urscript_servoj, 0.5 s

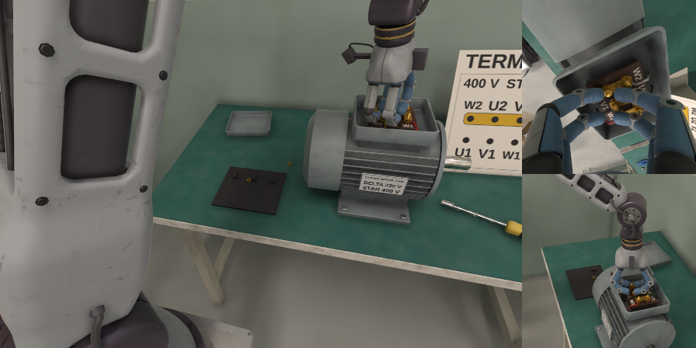R joints 30 23 96 -9 55 -1, 799 -318 226, 4 -17 -98, 92 -39 10, 12, tips 19 -13 130, 18 14 131, -18 13 131, -18 -14 130. Torso joints 305. Base. Camera 275 -215 535, 70 23 -68, 25 -96 -7
servoj([0.5217, 0.4020, 1.6754, -0.1636, 0.9522, -0.0260])
rq_move(231)
set_thumb([0.019, -0.013, 0.130])
set_index([0.018, 0.014, 0.131])
set_middle([-0.018, 0.013, 0.131])
set_ring([-0.018, -0.014, 0.130])
set_torso([0.305])
set_base([0.000, 0.000, 0.0000])

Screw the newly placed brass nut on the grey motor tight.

servoj([0.5192, 0.3989, 1.6771, -0.1649, 0.9533, -0.0210])
rq_move(252)
set_thumb([0.019, -0.012, 0.131])
set_index([0.018, 0.006, 0.131])
set_middle([-0.018, 0.005, 0.131])
set_ring([-0.018, -0.005, 0.131])
set_base([0.000, 0.000, -0.0001])
